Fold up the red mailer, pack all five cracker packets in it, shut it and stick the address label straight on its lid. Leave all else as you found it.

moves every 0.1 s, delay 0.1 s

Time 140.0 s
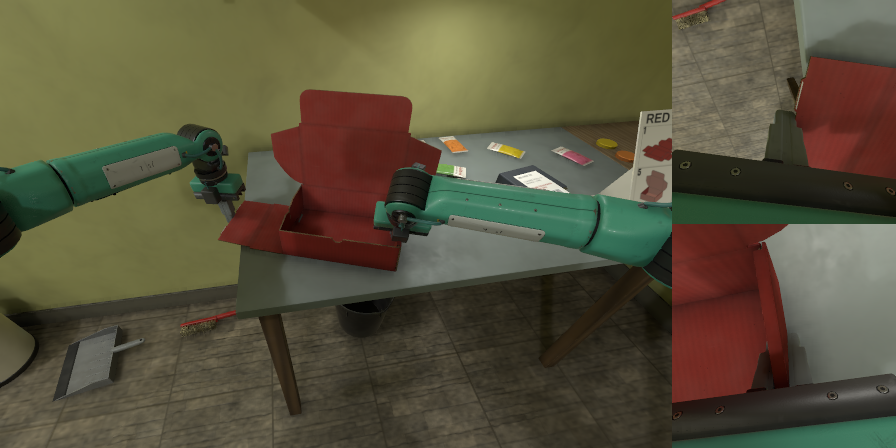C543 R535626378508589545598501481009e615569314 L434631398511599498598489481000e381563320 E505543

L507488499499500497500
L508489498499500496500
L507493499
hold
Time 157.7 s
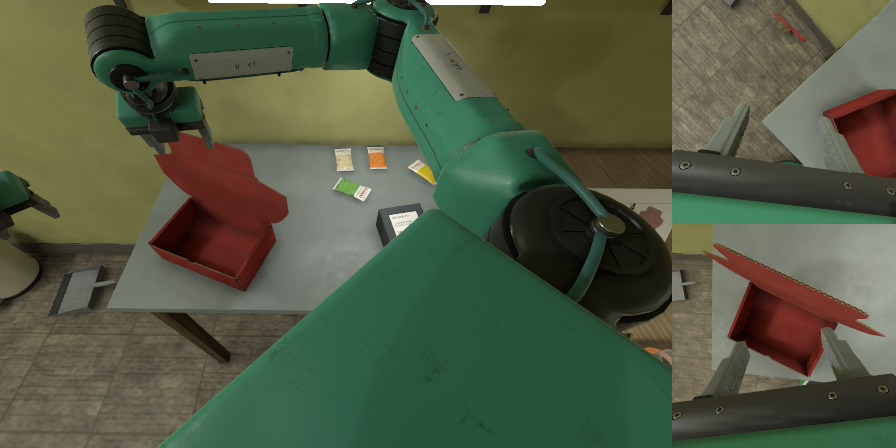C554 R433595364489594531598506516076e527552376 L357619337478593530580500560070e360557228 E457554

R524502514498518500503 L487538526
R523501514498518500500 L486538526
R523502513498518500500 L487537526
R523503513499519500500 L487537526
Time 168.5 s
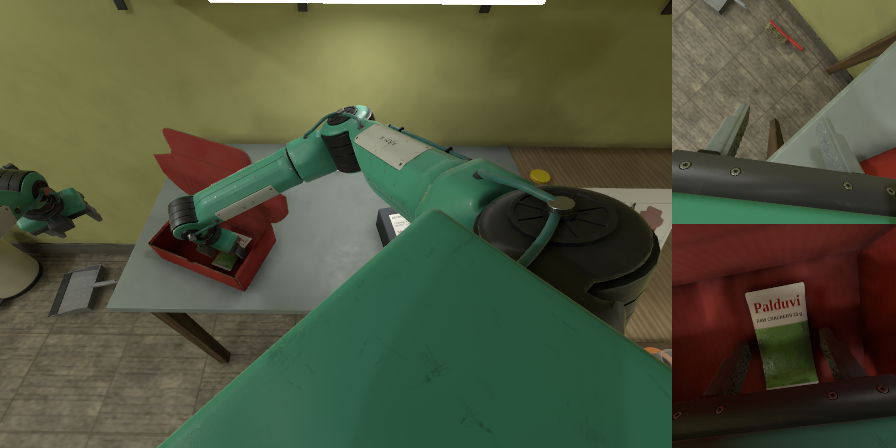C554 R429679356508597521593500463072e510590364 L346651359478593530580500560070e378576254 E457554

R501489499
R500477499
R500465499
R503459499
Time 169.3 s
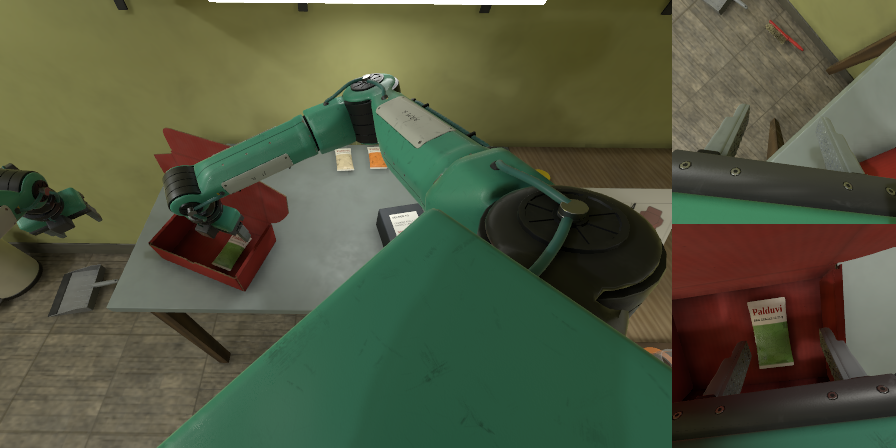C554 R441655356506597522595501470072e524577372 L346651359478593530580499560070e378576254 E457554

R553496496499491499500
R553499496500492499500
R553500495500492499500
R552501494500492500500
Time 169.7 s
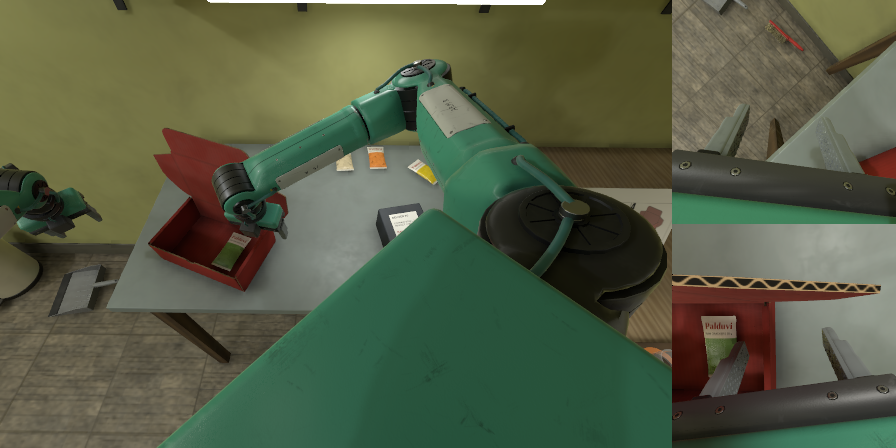C554 R464654354504597523598500483077e546574375 L346651359478593530580500560070e378576254 E457554

R553502496500492500500
R554503500500493499504e550488495
R550504510499493499500e551486492
R544504520499493499500
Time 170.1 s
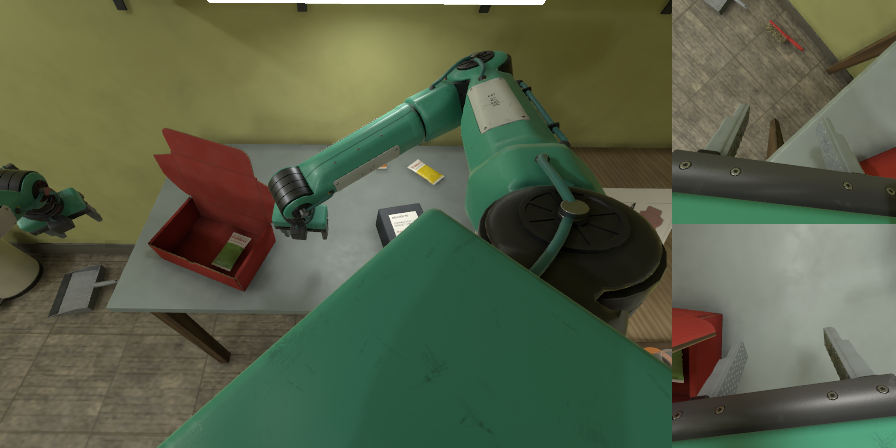C554 R487656356501597523600501495081e569570373 L345651359478593530580500560070e378576254 E457554

R536504532500495499500
R527503542500497499500
R517503548500498500500
R511502550500498500500
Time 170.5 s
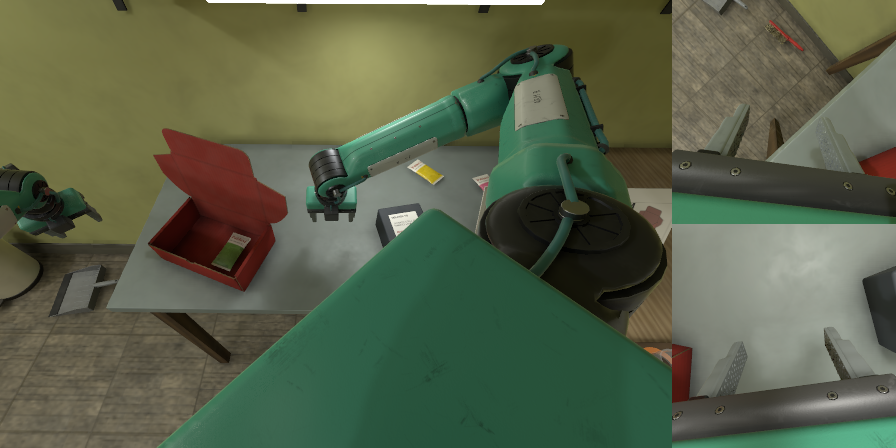C554 R499658374500597522600500501081e584566368 L345651359478593530580500560070e378576254 E457554

R508502550500498500500
R506502551
R505502551501499500500
R505501550501498500500e489499505
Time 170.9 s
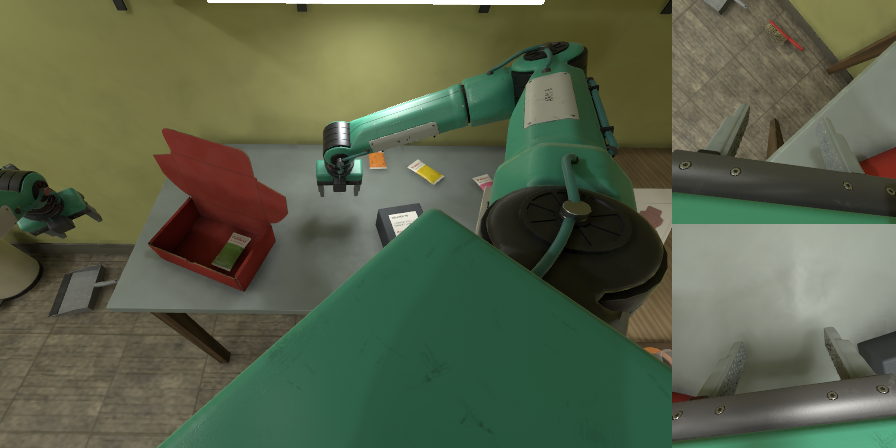C554 R502660397499598522600500503081e585565367 L345651359478593530580500560070e378576254 E457554

R505501551e487498506
R505502551500499500500
R504501550500499500500
R504501550501498500500
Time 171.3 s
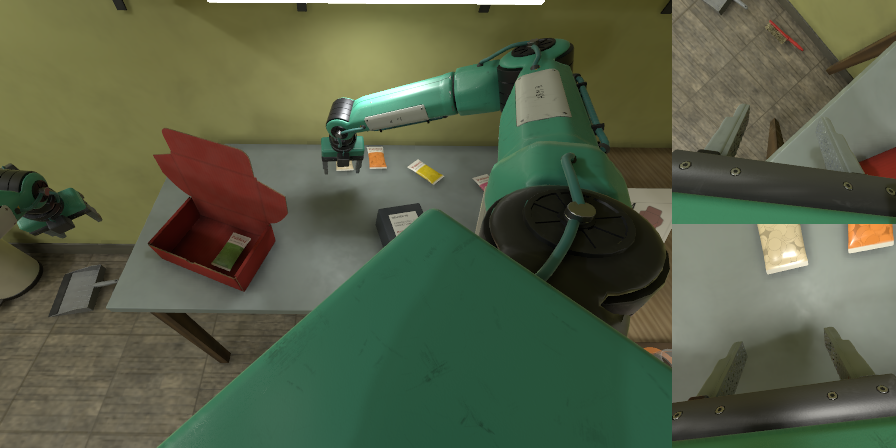C554 R504661421498598522600501505081e579565370 L345651359478593530580500560070e378576254 E457554

R505502550
R505503548501499500500
R504505538500499500500
R503507526
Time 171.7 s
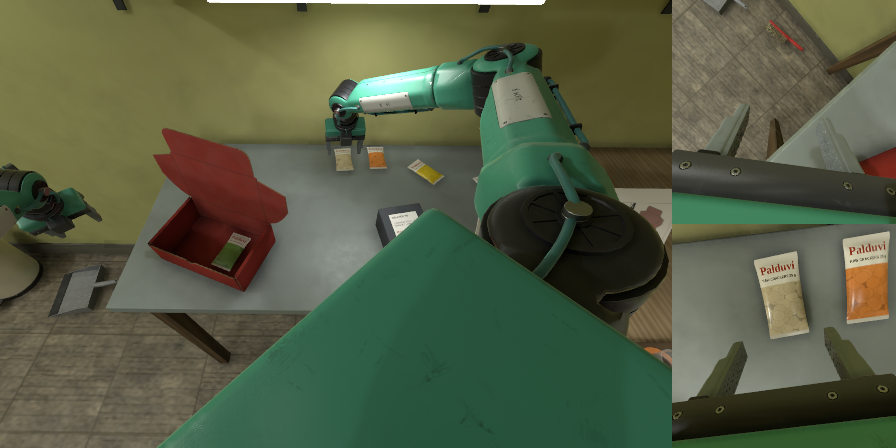C554 R506663442498598522600501507081e570568372 L345651359478593530580500560070e378576253 E457554

R501505513501499500500
hold
hold
hold
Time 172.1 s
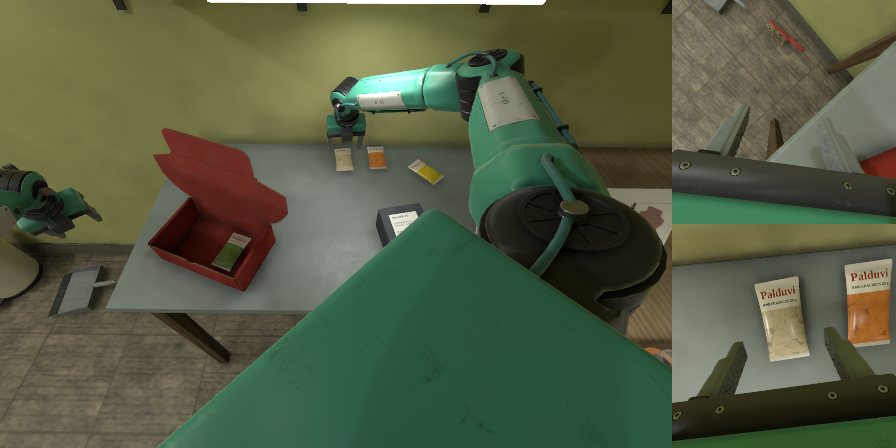C554 R506665445498597522600501508081e567570373 L345651359478593530580500560070e378576253 E457554

hold
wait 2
R499498498
hold
hold
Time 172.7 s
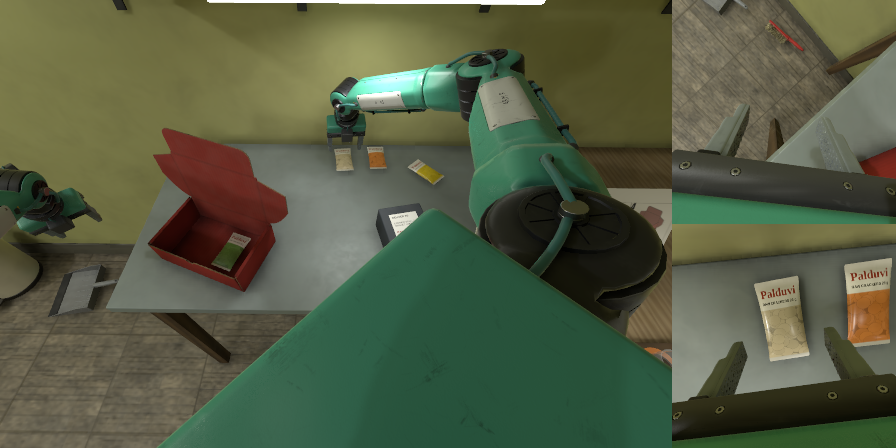C554 R506665445498597523600501508081e567570373 L345651359478593530580500560070e378576253 E457554

hold
R500513504500501500503
R500526509500502500495
R499530507
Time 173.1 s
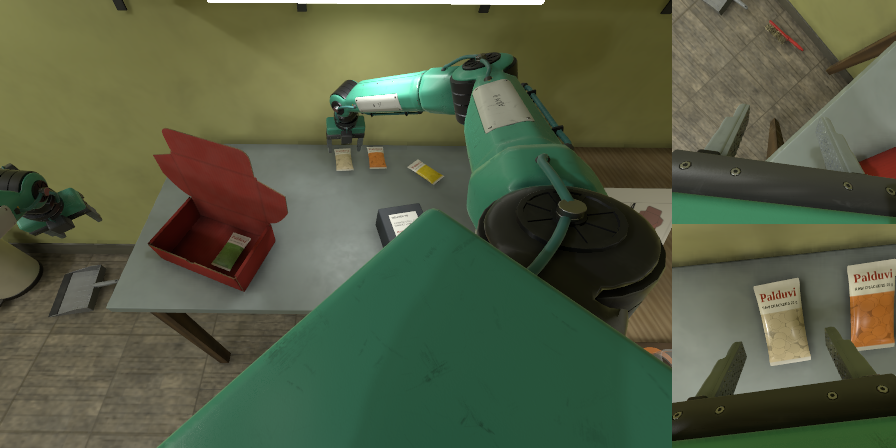C554 R505671448498597522600501507078e562574373 L345651359478593530580500560070e378576254 E457554

R500525502501500499494
R501517498 L501498498
R500507498
R500502498
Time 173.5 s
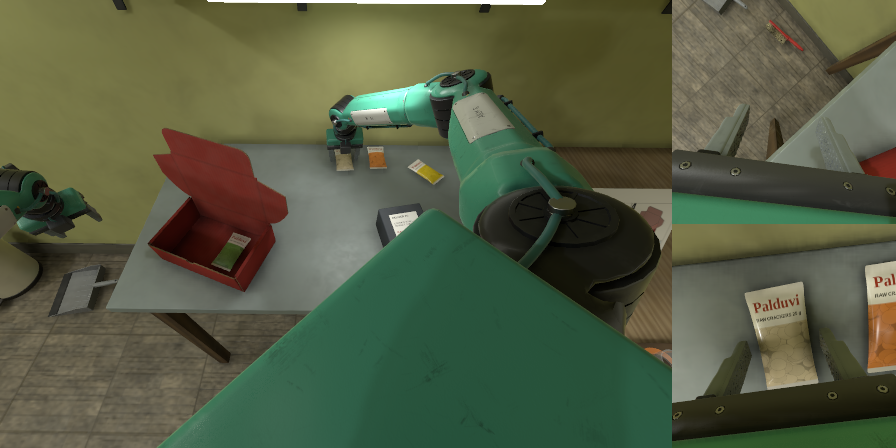C554 R506680448499597523600500506072e558579373 L346651359478593530580500560070e378576253 E457554

hold
hold
R500498499500500500483
hold
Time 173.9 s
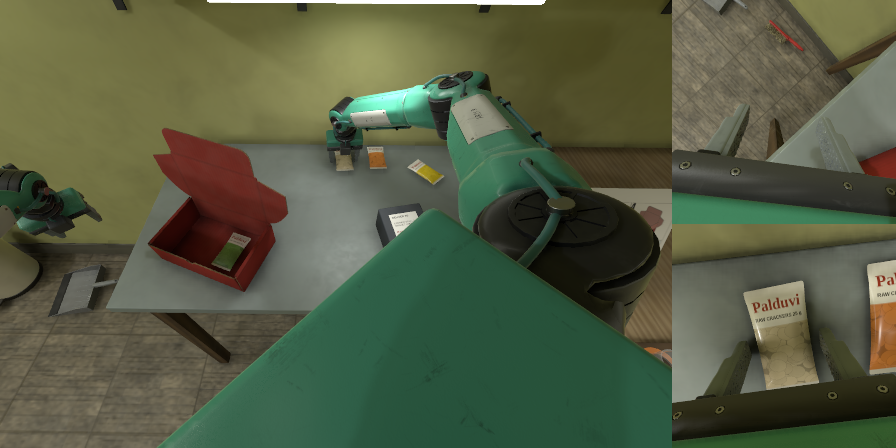C554 R505680448499597523600500507059e558579373 L345651359478593530580500560070e378576253 E457554

hold
hold
hold
R500498498500500500497
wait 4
R501497498
hold
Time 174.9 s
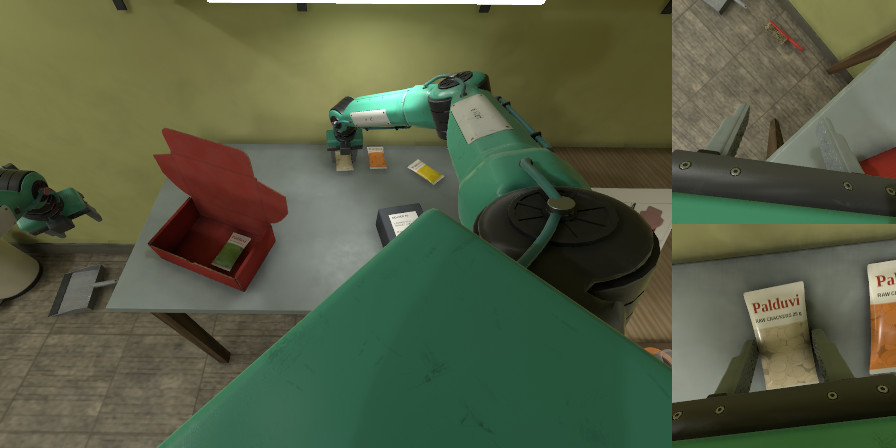C554 R506680448499597522600500507057e558579373 L346651359478593530580500560070e378576253 E457554

hold
hold
R500489499
R500480496
R499472483500501500500
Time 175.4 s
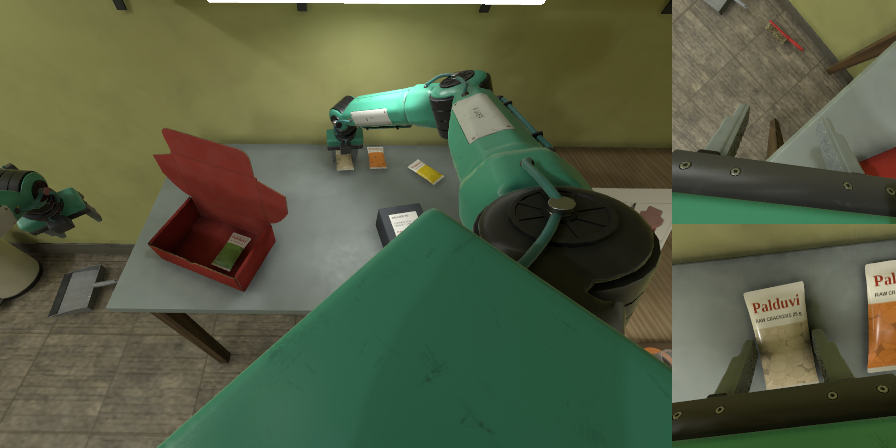C554 R506677448499597523600500507057e561576373 L346651359478593530580500560070e378576253 E457554

R497468468
R496471457500501500500e529477496
R495479450500502500500e524483496
R495484448500502500500e521488495
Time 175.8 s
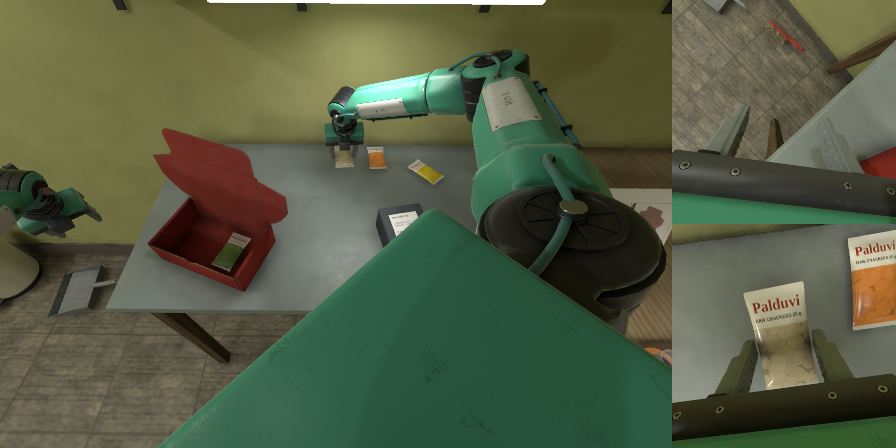C554 R504665434499597523600500505057e574567371 L345651359478593530580500560070e378576254 E457554

R495485448500502500500
R496485448500502500500
R496486447499502500500
R496485448499502500500
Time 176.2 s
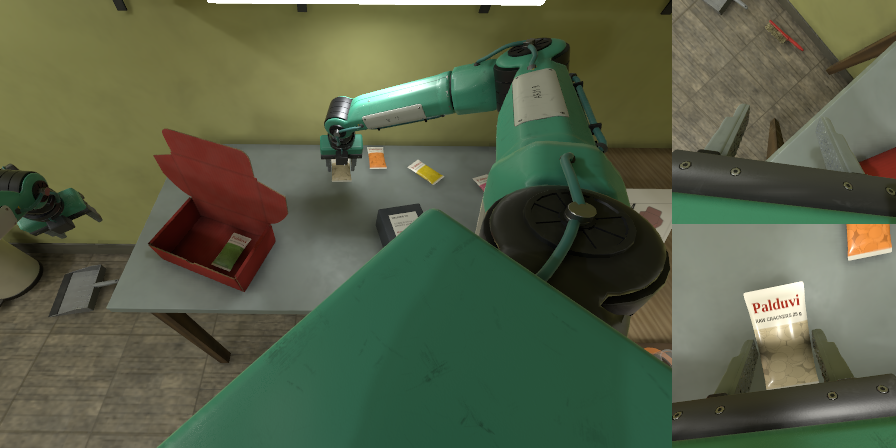C554 R503659411500597523600500502057e583564368 L345651359478593530580500560070e378576254 E457554

R495485448499502500500
R494486447500502500500
R493486447500502500500
R492487448499503500500
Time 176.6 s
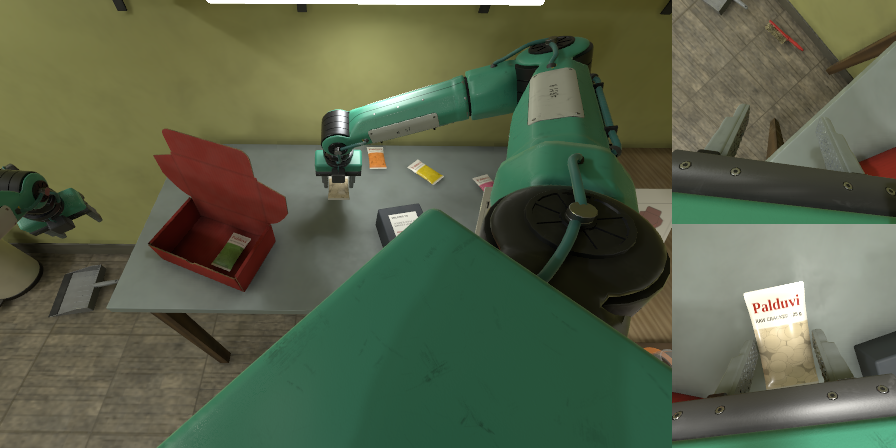C554 R500653389500597523600500499057e587563367 L345651359478593530580500560070e378576254 E457554

R490489447499503500500e490499505
R488490448500503500500
R484490450500503500500
R479492451500504500500
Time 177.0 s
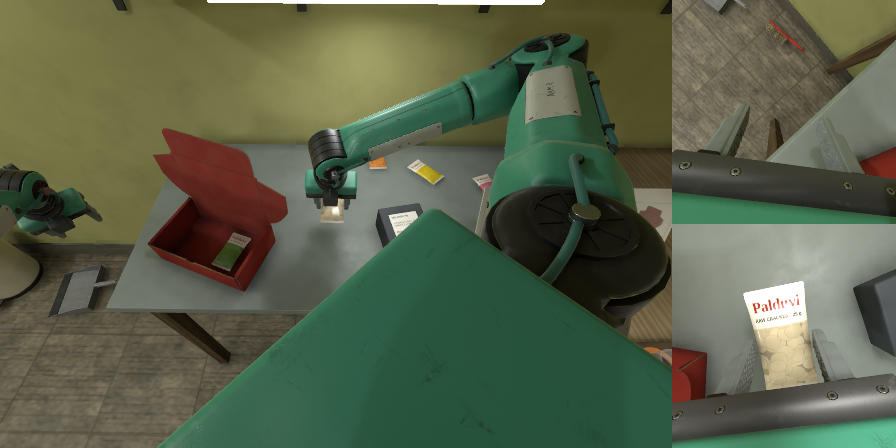C554 R496647366501597523600500494057e581563369 L345651359478593530580500560070e378576254 E457554

R473494455500505500500
R464496462500505500500
R457498471500505500500e440510512
R452501483500506500500e440509508
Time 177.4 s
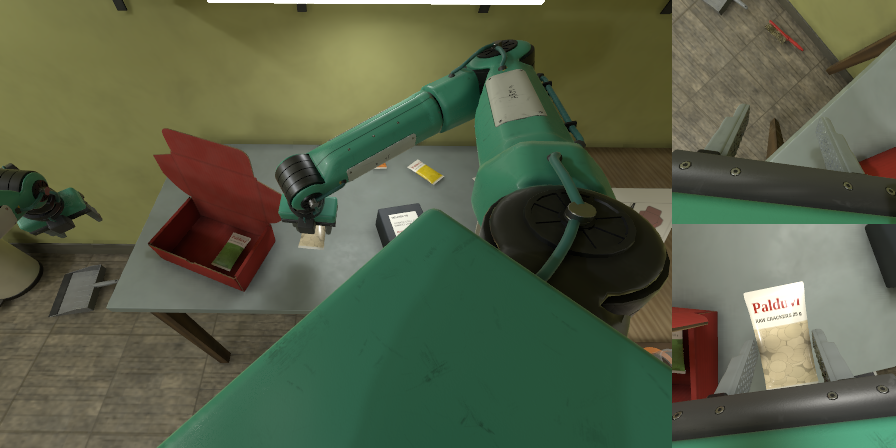C554 R483646348503597523599500487057e559568375 L345651359478593530580500560070e378576254 E457554

R450503492500507500500e442510503
R449506499500507500500e447510500
R450508505500506501500e453509497
R451510510500506501500
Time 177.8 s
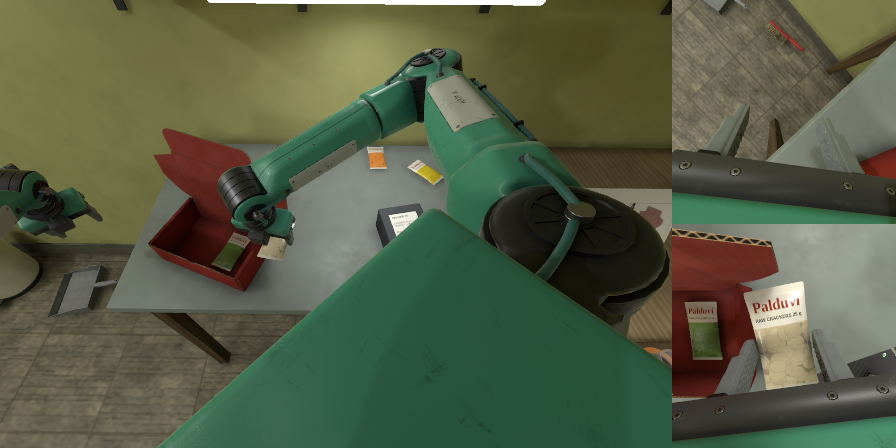C554 R461648346506597522597500477057e536572375 L346651359478593530580500560070e378576254 E457554

R452512513500506501500
R453515514500506501500
R457520514500505500500
R464529513501505500500
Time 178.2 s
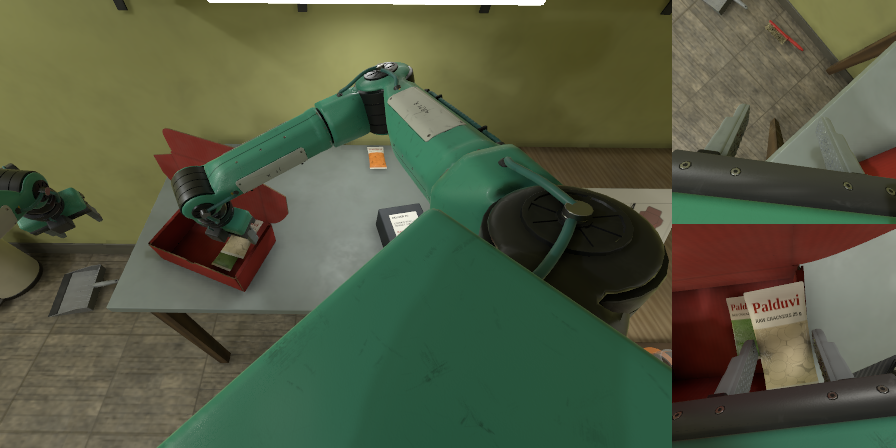C554 R439655352508598521595499467057e518578371 L346651359478593530580500560070e378576254 E457554

R472536511501504501500
R486536507
R497532503
R502521501
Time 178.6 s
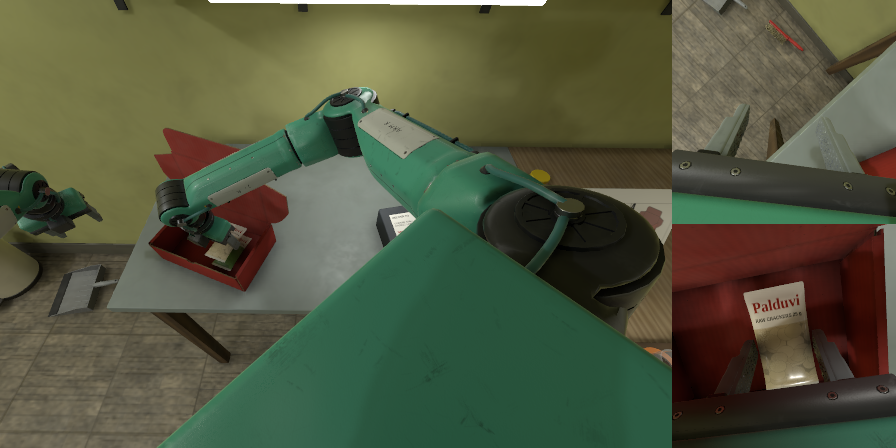C554 R429670355509597520593499463057e510586366 L346651359478593530580499560070e378576254 E457554

R502511500
hold
R501500499500500500515
hold
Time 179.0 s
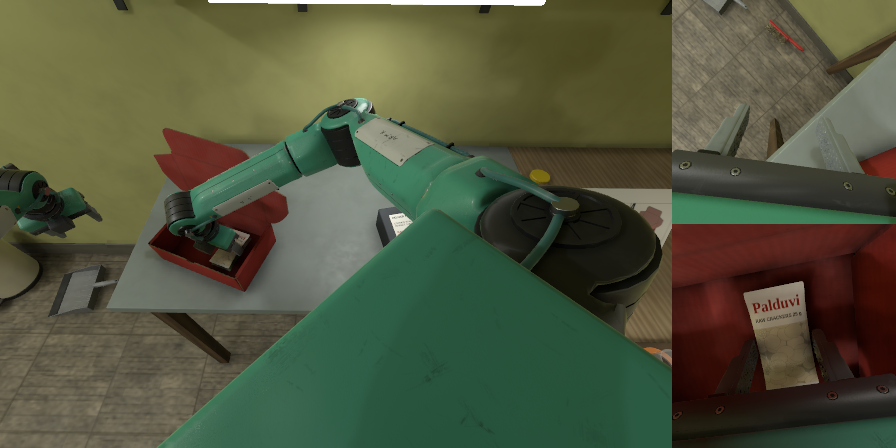C554 R429675356508597521593500463057e510587365 L346651359478593530580500560070e378576254 E457554

hold
hold
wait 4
R501500500
hold
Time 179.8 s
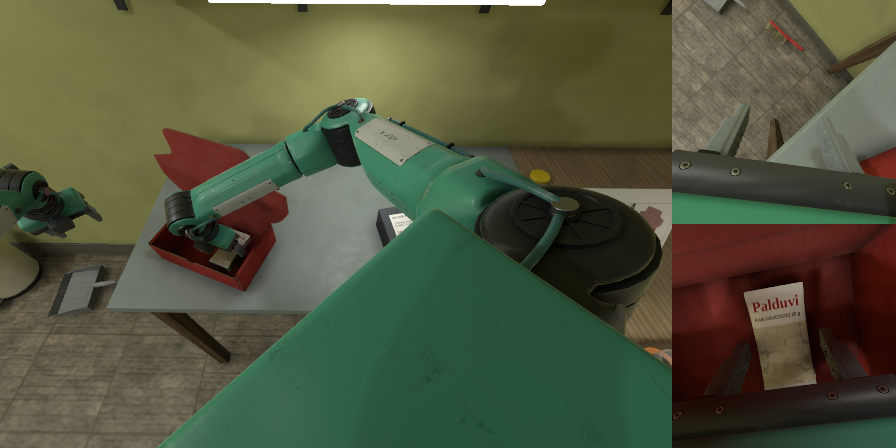C554 R429675356509597521593500463072e510587365 L346651359478593530580500560070e378576254 E457554

hold
hold
R500488499
R500476499
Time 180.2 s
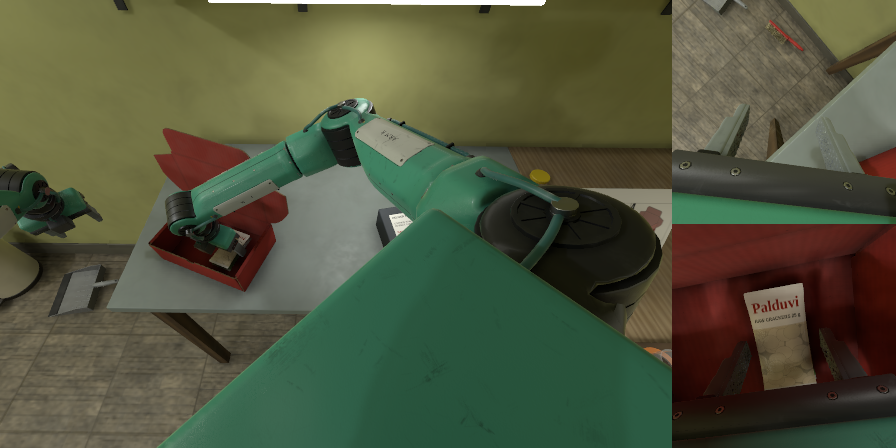C554 R429673356509597521593500463072e510586365 L346651359478593530580500560070e378576254 E457554

R500465499
R502458499
R510454499500498500500
R520454499500497500500
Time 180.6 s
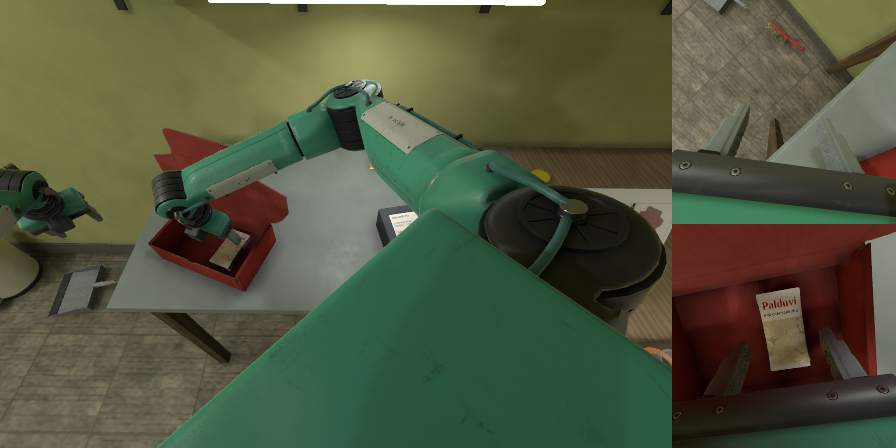C554 R431656356508597521593500464072e514578369 L346651359478593530580499560070e378576254 E457554

R529457501500496500500
R535462501500495500505
R539464501500494499500
R540465502500493499500
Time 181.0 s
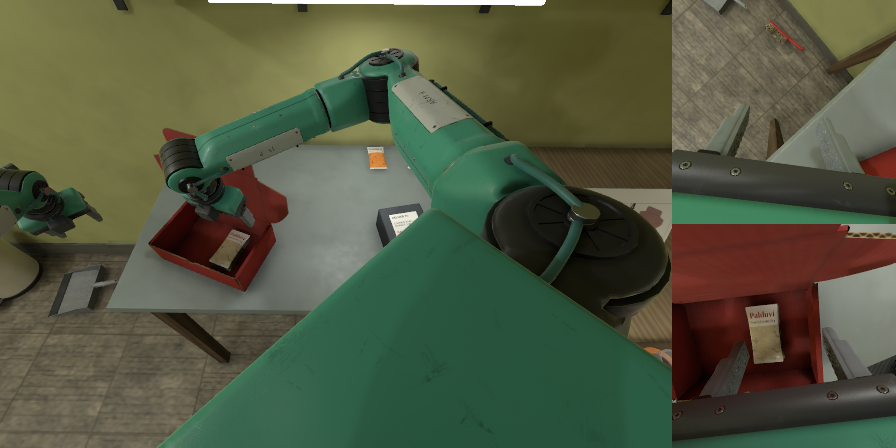C554 R446638357506597522596501472077e529568375 L346651359478593530580500560070e378576254 E457554

R540466503499494499500
R540466505499494499500
R540467508500494500500
R541470512500495500504
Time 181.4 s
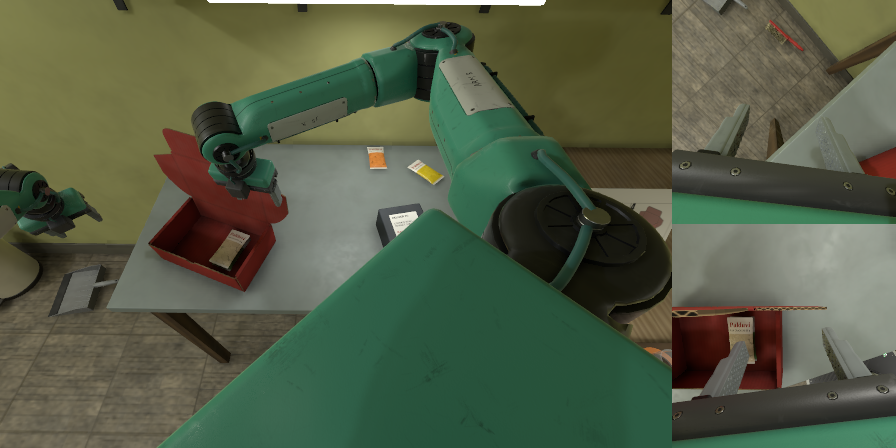C554 R463624360503597523598501481077e549560377 L346651359478593530580500560070e378576254 E457554

R541477519500495499500e546486495
R541484525500495499500e547489492
R538496531499496499500e544496490
R535506535499497499500e539501489
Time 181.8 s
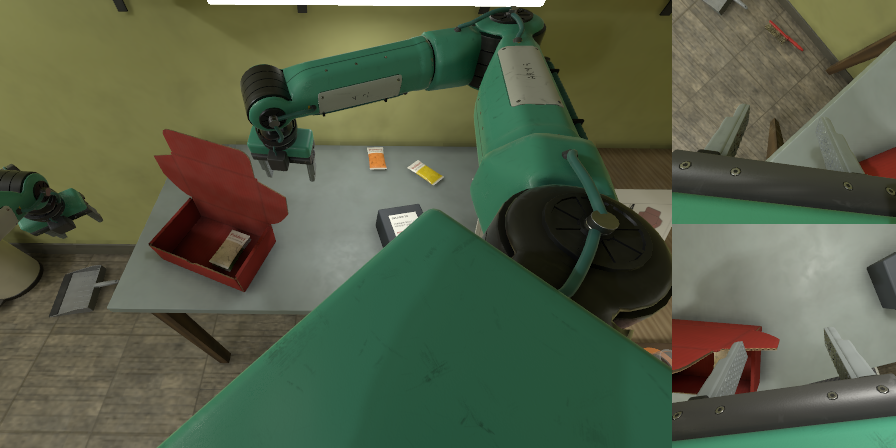C554 R480617371502597522599500489081e571556373 L346651359478593530580500560070e378576254 E457554

R531514538500497500500
R528519538501498500500
R526521537501498499500
R526523537
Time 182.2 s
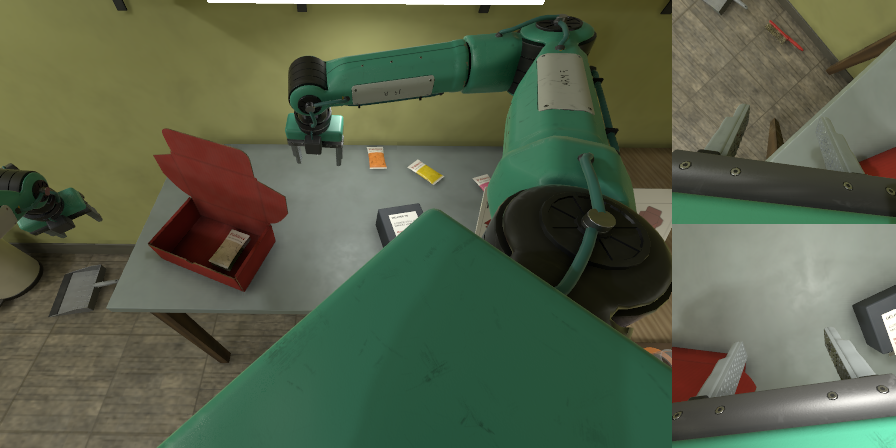C554 R493625389502597522600500493081e584557368 L345651359478593530580500560070e378576254 E457554

R525523537500499500500
R526523537500498500500
R526522537
R527522536501498500500
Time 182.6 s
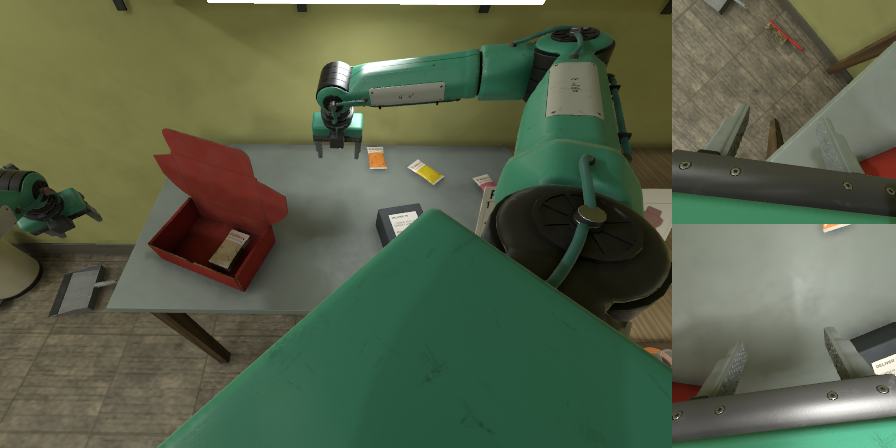C554 R504636406501598522600500495081e590560365 L345651359478593530580500560070e378576254 E457554

R527521535501497500500e504500498
R528520536
R528518537500498500500
R529519536500497500500
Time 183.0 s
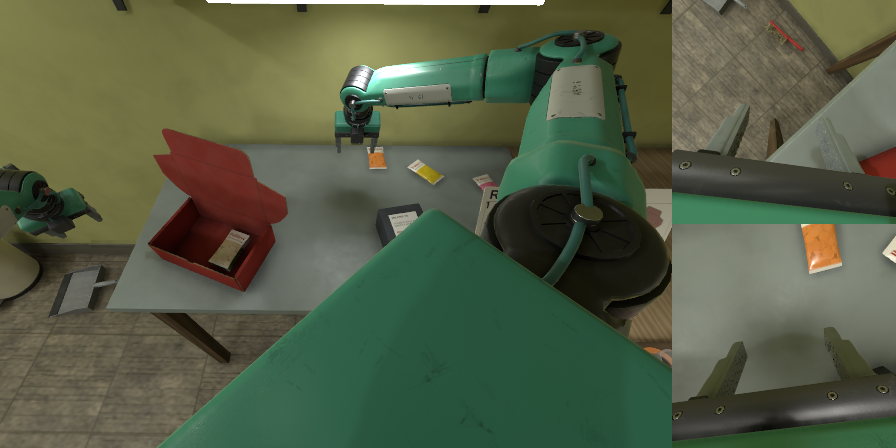C554 R516646423501598522600500499081e591560365 L345651359478593530580500560070e378576254 E457554

R529519537
R528520536501498500500
R526522535500498500500
R524523533500498500500
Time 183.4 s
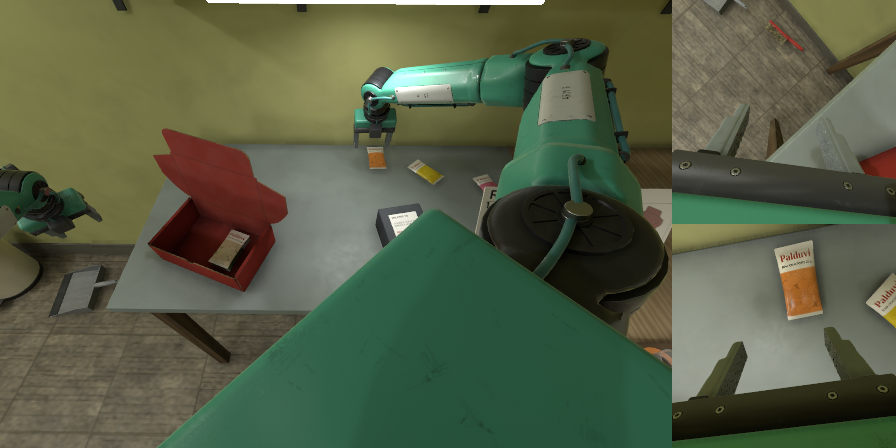C554 R528656440500598522600500502081e588564366 L345651359478593530580500560070e378576254 E457554

R519523525
R511520514501499500500
R504511505
hold
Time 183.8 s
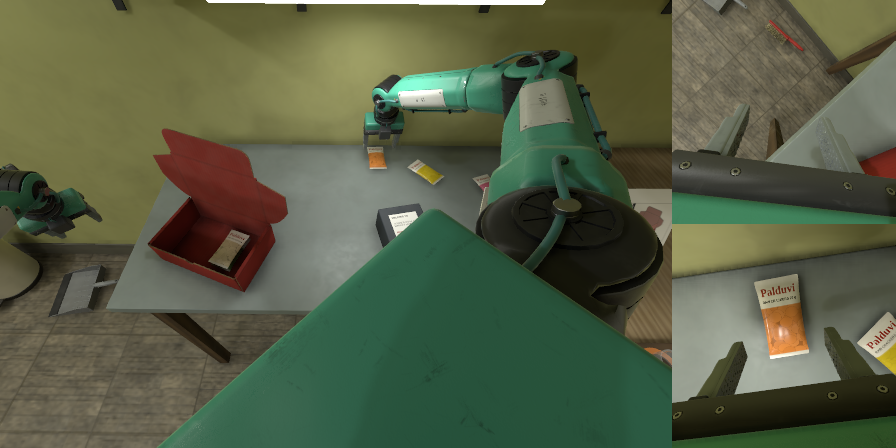C554 R534665448499597522600500504081e584568367 L345651359478593530580500560070e378576253 E457554

hold
R500498498
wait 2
R499498498
hold
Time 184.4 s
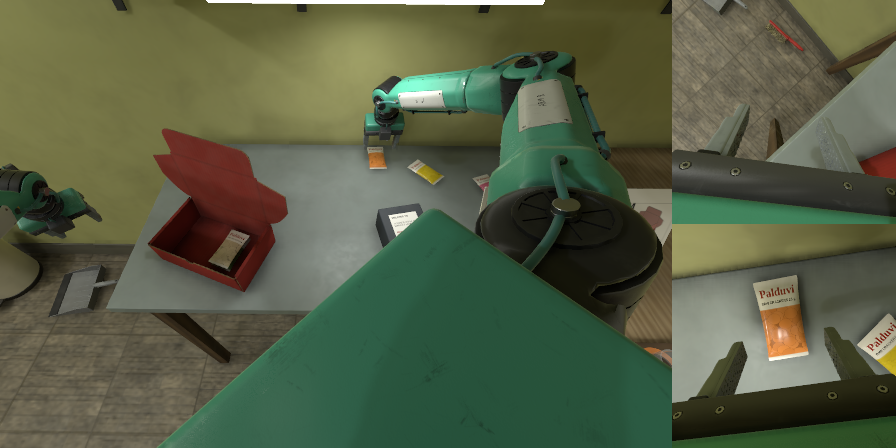C554 R534665448499597523600500503081e584568367 L345651359478593530580500560070e378576254 E457554

hold
hold
R499512504500502500503
R499526509500504500495
R499530507500503500500
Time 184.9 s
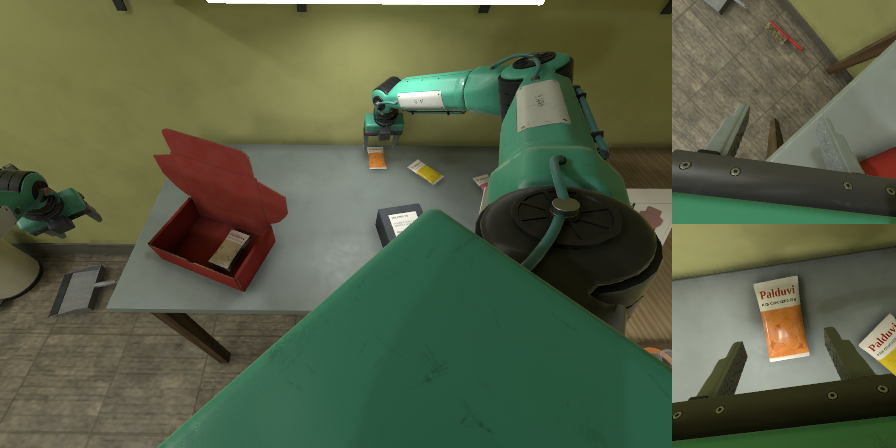C554 R534669450499597522600500501084e579572369 L345651359478593530580500560070e377576254 E457554

R500525502501501500489
R501516498
R501508498
R500502498
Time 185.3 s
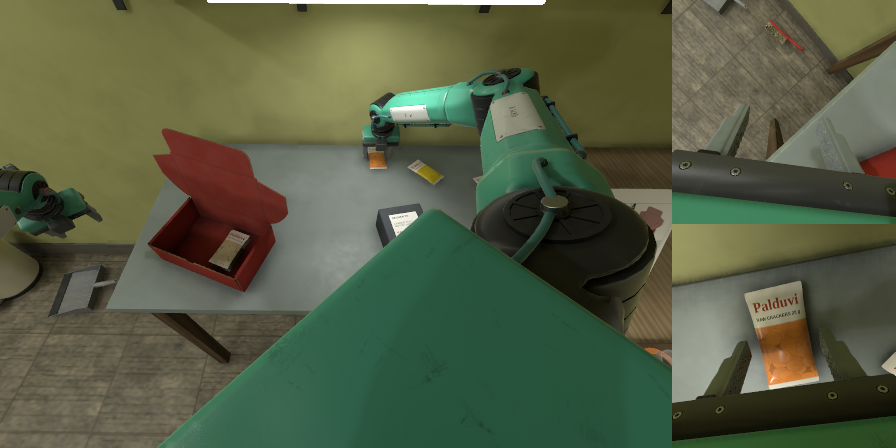C554 R534680451500597523600500499072e575577369 L345651359478593530580500560070e378576253 E457554

hold
hold
R500498499500500500483
hold
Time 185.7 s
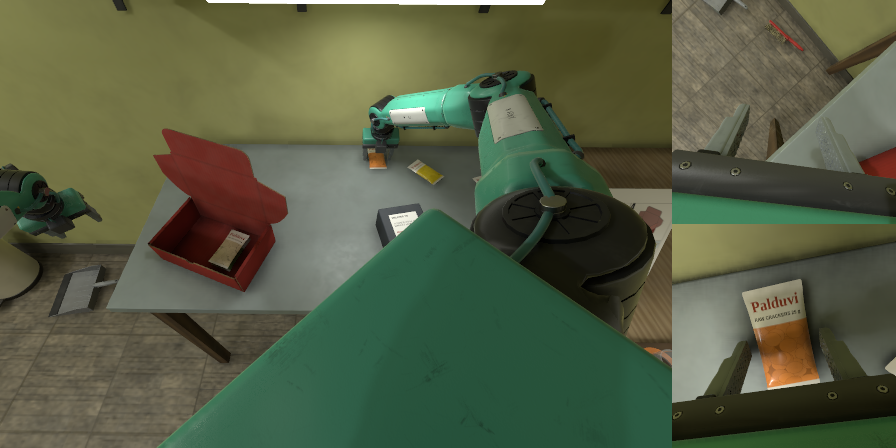C554 R534680451500597523600500499072e574577369 L345651359478593530580500560070e378576253 E457554

R500498498
hold
hold
hold
R500490499e498493501
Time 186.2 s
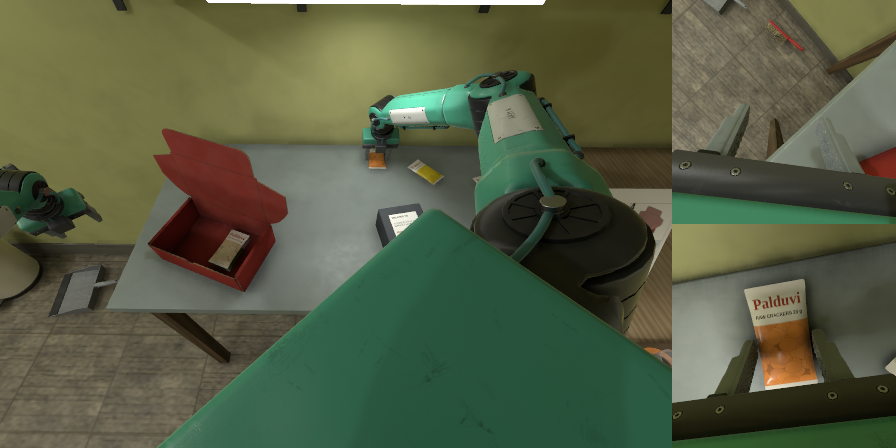C554 R534680451500597523600500499057e574577369 L345651359478593530580500560070e378576254 E457554

R499480497e503488502
R493469487500501500500
R487463474
R482465467500502500500
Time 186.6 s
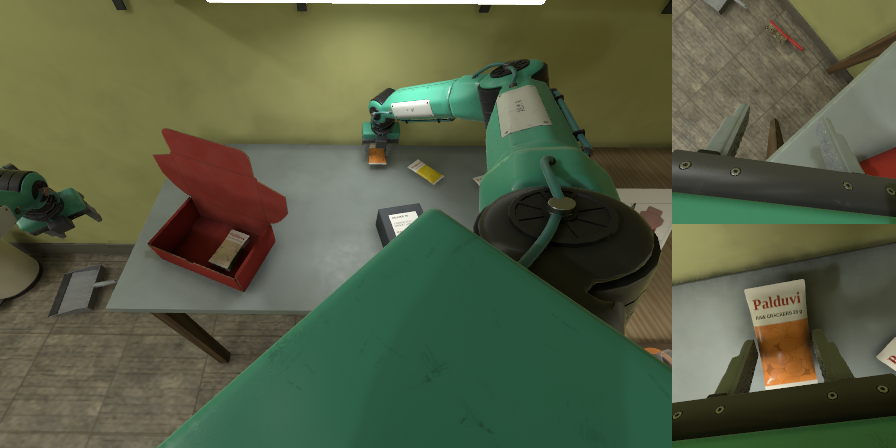C554 R532670447500597523600500499057e582568368 L345651359478593530580500560070e378576253 E457554

R478469462500503500500
R476473460500503500500
R476474460
R476474460499502500500
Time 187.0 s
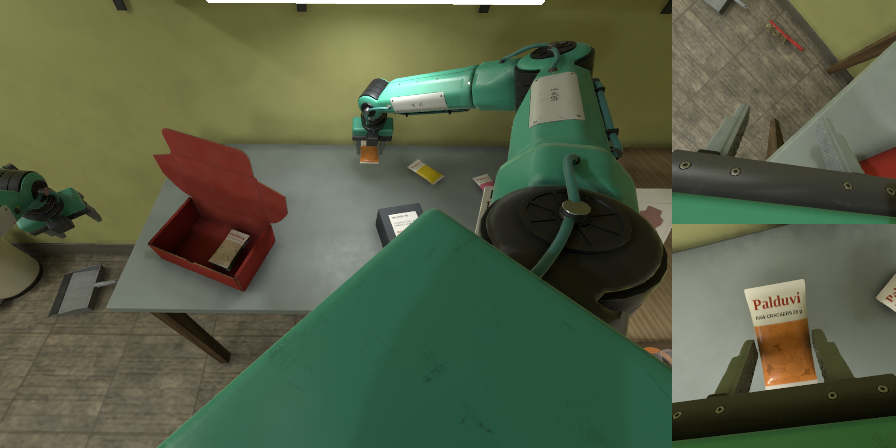C554 R522657431501597523600500495057e589563365 L345651359478593530580500560070e378576254 E457554

R476474459499503500500
R476473459500503500500
R476472460500503500500
R477472460
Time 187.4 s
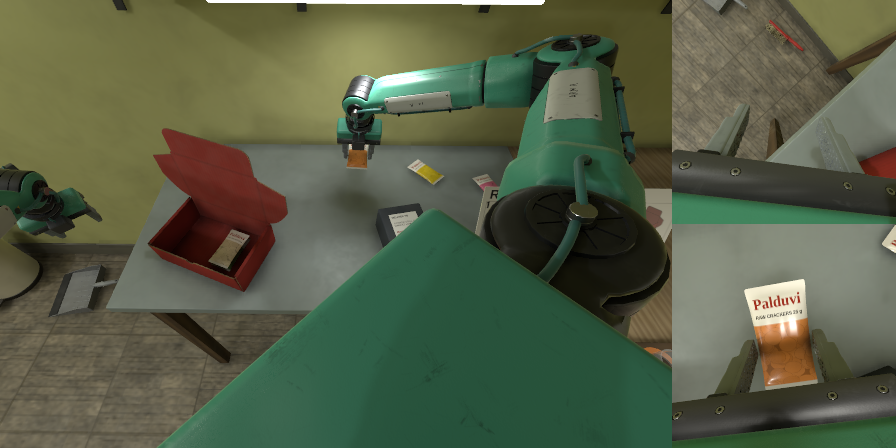C554 R512646414502597523600500491057e592560364 L345651359478593530580500560070e378576254 E457554

R477472460500502500500e494492504
R477472460500503500500e492493505
R477472459499503500500
R477473459499503500500
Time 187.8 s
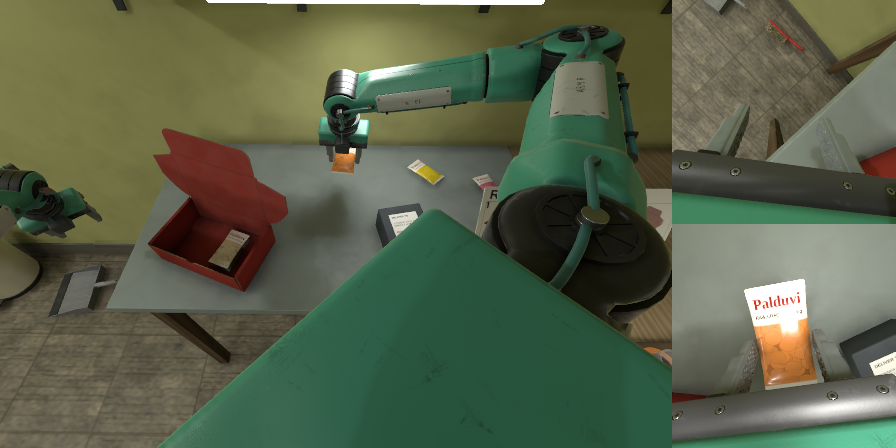C554 R502634396503597523599500488057e590558366 L345651359478593530580500560070e378576254 E457554

R475474460500503500500
R474476460500503500500
R472478460500503500500
R469480460499503500500e464495514 Le504503504
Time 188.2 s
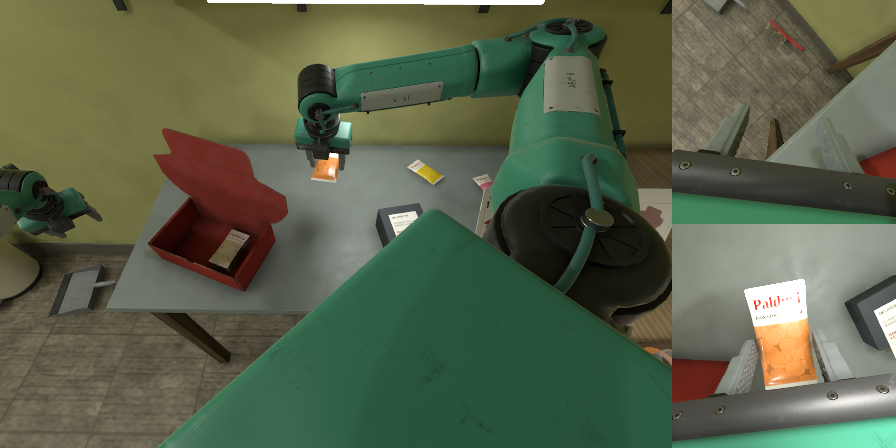C554 R492623379504597523599500483057e581557370 L345651359478593530580500560070e378576254 E457554

R467484461499503500500e458496514
R464489463500503500500e452498514 Le504501504
R460495464500504500500e447500513
R458502469500504500500e442503509
